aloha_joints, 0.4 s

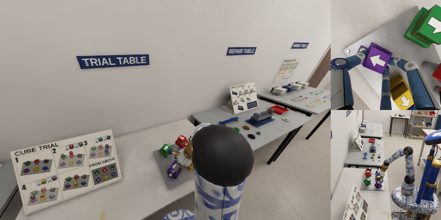R joints -34 8 -56 136 47 38 -9, 410 -31 61, 28 27 -92, 65 -76 -2, 36, tips 0 -51 147, 12 6 146, -11 6 146. Torso joints 388. Base. Camera 28 130 678, 84 -20 -50, -23 -97 0
[-0.587, 0.139, -0.971, 2.381, 0.825, 0.670, -0.160, 0.25, 0.000, -0.051, 0.147, 0.012, 0.006, 0.146, -0.011, 0.006, 0.146, 0.388, 0.000, 0.000, 0.000]

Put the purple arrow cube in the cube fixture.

[-0.585, 0.143, -0.968, 2.382, 0.831, 0.670, -0.166, 0.36, 0.000, -0.067, 0.146, 0.017, 0.009, 0.146, -0.017, 0.009, 0.146, 0.388, 0.000, 0.000, 0.000]
